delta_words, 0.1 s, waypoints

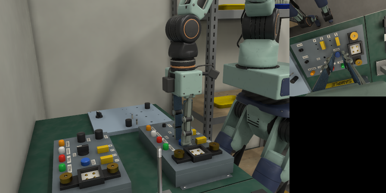R 94 288 608, 0 100 0, 33 0 -95, 29. Base. Camera 348, -1 28 96, 100 3 0

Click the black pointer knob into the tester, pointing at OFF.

R left 3 up 17 away 2 tipaway 0 B500500500
